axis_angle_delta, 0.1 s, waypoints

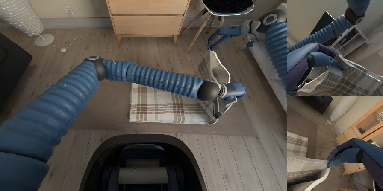R 812 -431 531, 12 18 -98, 53 82 21, 1, tips 13 26 145, 24 44 144, 5 40 140, -11 42 138. L 480 -448 503, 10 -52 -85, -15 83 -53, 8, tips 17 -30 144, 24 -55 142, 10 -50 147, -11 -43 138. Camera 278 -6 981, 42 0 -91, -1 -100 0

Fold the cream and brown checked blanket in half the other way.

right position: 0.2 5.9 -2.4; rotation: -0.77 -0.59 0.25 0.1; gripper: 0.0; thumb: 0.2 1.0 0.0; index: -0.3 -0.8 -0.4; middle: 0.0 0.0 0.0; ring: 0.0 0.0 0.0
left position: 0.2 5.6 -2.3; rotation: 0.94 0.26 -0.22 2.2; gripper: 0.0; thumb: 0.1 -3.9 -0.7; index: -0.4 1.8 -0.8; middle: -0.5 1.9 -1.1; ring: 0.0 0.2 -0.1
